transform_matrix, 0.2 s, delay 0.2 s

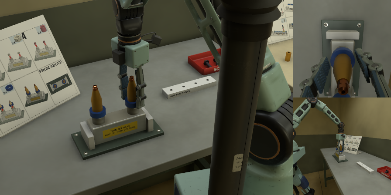R 491 181 128, -1 0 -100, -87 -49 1, 56. Base. Camera -476 335 775, 82 -17 -55, -21 -98 -2
matrix: 0.487 -0.873 -0.007 0.491 -0.873 -0.487 -0.003 0.181 -0.001 0.008 -1.000 0.128; gripper: 0.056
base: 0.000 0.000 0.000

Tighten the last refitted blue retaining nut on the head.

matrix: 0.993 -0.116 -0.004 0.491 -0.116 -0.993 -0.001 0.181 -0.004 0.002 -1.000 0.128
